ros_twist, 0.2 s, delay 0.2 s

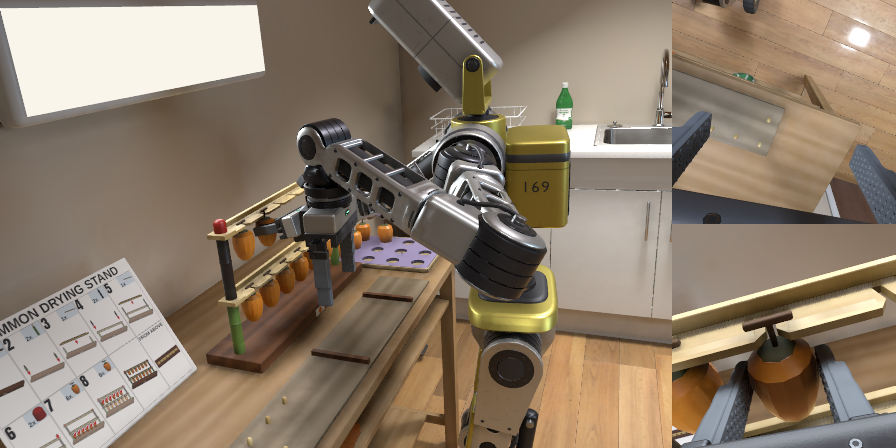R 531 -29 1061, 95 -20 -24, -21 -98 0, 49. L 220 400 1132, 0 0 -100, 0 100 0, 110. Base. Camera -46 1175 1489, 30 -90 -31, -95 -29 -9

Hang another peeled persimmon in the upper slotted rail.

right_twist: {linear: {x: 0.012, y: -0.001, z: -0.015}, angular: {x: 0.00, y: 0.00, z: 0.00}}
right_gripper: {position: 0.046}
left_twist: {linear: {x: 0.000, y: 0.000, z: 0.000}, angular: {x: 0.00, y: 0.00, z: 0.00}}
left_gripper: {position: 0.110}
cmd_vel: {linear: {x: 0.000, y: 0.000}, angular: {z: 0.00}}
